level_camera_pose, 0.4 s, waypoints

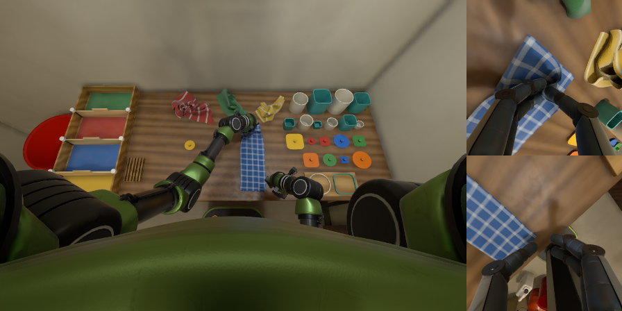R 181 819 160, 0 100 0, 75 0 -66, 18, tips 0 -19 146, 12 17 147, -12 17 146. L 96 876 482, 25 95 18, 77 -31 56, 0, tips 0 9 145, 12 -6 147, -12 -5 147. Base. Head 0 69. Camera 905, 0 93 36, 100 0 0
R545705290500600500575500434018t500500500i500500500m500500500 L524719371525595518577469556000t500500500i500500500m500500500 B500500500 E500500

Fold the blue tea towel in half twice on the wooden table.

R545705290500600500575500434019 L524719370t500493500i500505500m500505500
